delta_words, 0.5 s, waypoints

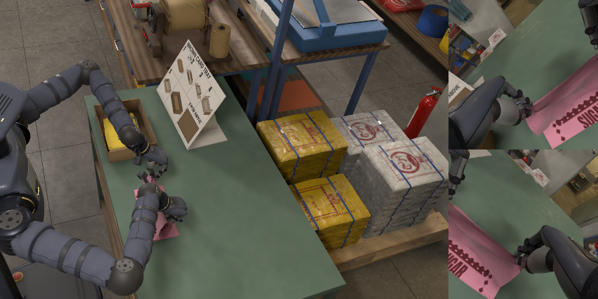R -39 1337 946, -8 100 -1, 87 8 48, 0, tips 16 40 125, 25 51 126, 4 49 125, -10 43 56, -22 42 51. L -112 1338 1137, -7 100 -4, -97 -8 -23, 0, tips 15 -38 125, 26 -48 125, 8 -50 126, -10 -43 56, -22 -42 51. Base. Camera 2270, 8 72 69, 99 -11 0

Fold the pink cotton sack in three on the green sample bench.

R left 37 up 45 near 15 tipleft 1 open 1t501526489i495487494m501489494r500500500l500500500 L left 36 up 45 near 14 tipleft 1t502474489i494512495m496511493r500500500l500500500 B500500500
